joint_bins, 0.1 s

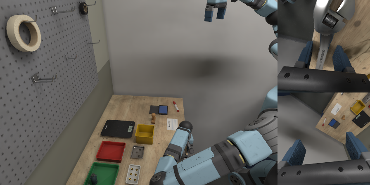R joints 136 6 -89 61 130 -115 64, 511 5 726, 0 0 -100, 0 100 0, 94. L joints 40 55 -68 124 -124 87 -155, 409 268 18, 0 0 -100, 62 78 0, 48. Torso joints 399. Camera -75 914 892, 70 -49 -51, -59 -81 -4

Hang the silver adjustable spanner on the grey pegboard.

128 128 128 128 128 128 128 255 128 128 128 128 128 128 128 132 128
